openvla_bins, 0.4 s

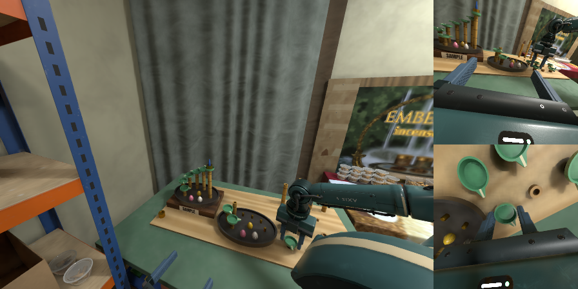R 267 345 520, 0 95 31, 76 20 -62, 45. L -70 319 367, 54 -33 78, 84 16 -51, 110. Base. Head -38 18. Camera 528, 0 -95 -31

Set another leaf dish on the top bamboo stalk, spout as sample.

128 126 127 128 128 128 92 128 128 128 128 128 128 255 128 128 128 128 128
